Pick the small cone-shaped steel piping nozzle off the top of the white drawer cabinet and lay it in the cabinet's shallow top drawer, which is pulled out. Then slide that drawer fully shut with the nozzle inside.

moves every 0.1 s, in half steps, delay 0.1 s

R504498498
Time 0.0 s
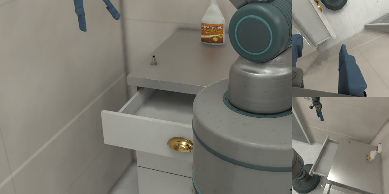C527 R451600563500600500407500462090e516491509

R506500506
R513506519502500502494
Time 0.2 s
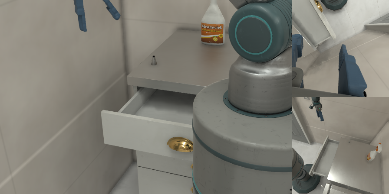C527 R451600563500600500407501462090e516491510

R524516541
R537528564502502504496
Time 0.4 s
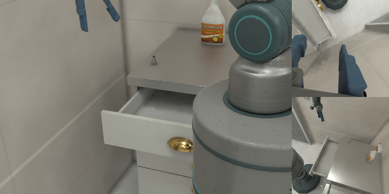C527 R453602567500600501407500462084e517492512

R544536582504502504500
R547538589506502504495
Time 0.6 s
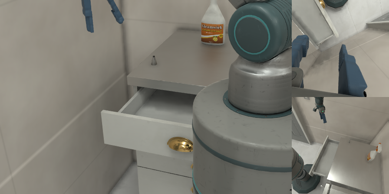C527 R456605573498600501407499463080e517493514

R547538591506500502500
R549538589506500502496
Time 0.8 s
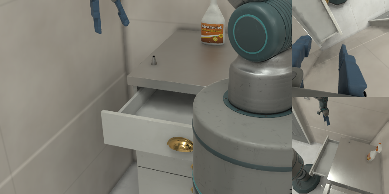C527 R461609583497600503407498463075e518495519

R547540591508502504500
R547538589508502504495
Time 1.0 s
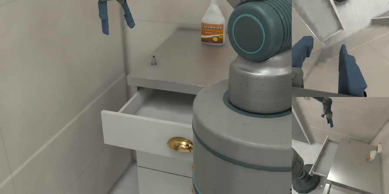C527 R465613592496600504407498463071e519498525

R545538591508502502500
R547540591508502500496
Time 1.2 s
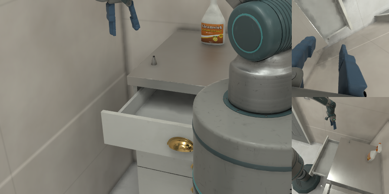C527 R470618602495600506407498464066e520501530

R547540591508502502500
R547538589508502502495
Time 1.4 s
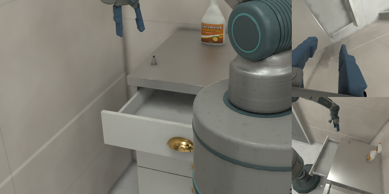C527 R476623614494599509407498465062e522508539

R547538589508502502500
R545540589508500500495
